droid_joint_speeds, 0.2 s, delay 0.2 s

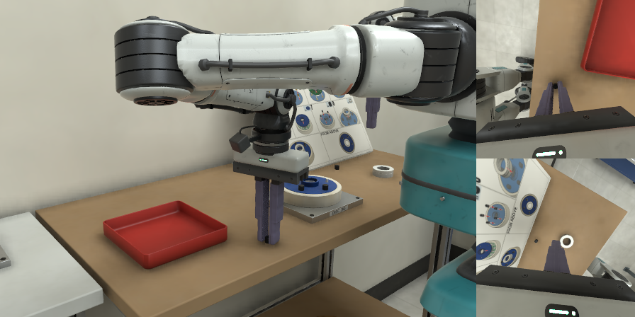R joints 92 56 -85 103 -88 96 -60, 457 -281 972, 0 0 -100, -95 -30 0, 0. L joints 93 61 -111 135 -103 76 3, 312 230 855, 0 0 -100, 95 31 0, 12. Torso joints 366. Base. Camera -253 765 1236, 74 -61 -29, -63 -77 0

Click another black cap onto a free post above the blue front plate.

[0.00, 0.00, 0.00, 0.00, 0.00, 0.00, 0.00, 1.00, 0.07, 0.03, 0.07, 0.04, 0.11, 0.07, -0.01, 1.00, 0.000, 0.000, 0.000, 0.00]
